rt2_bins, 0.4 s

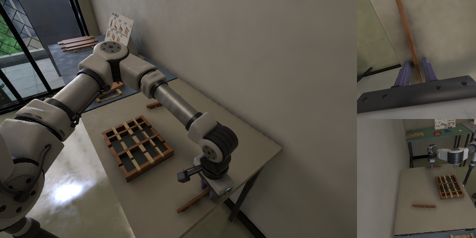R 612 -142 21, 0 0 -100, 12 99 0, 29. Base. Camera 391 -282 542, 46 59 -67, 78 -62 -1

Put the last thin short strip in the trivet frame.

0 128 128 126 128 128 128 218 128 128 128
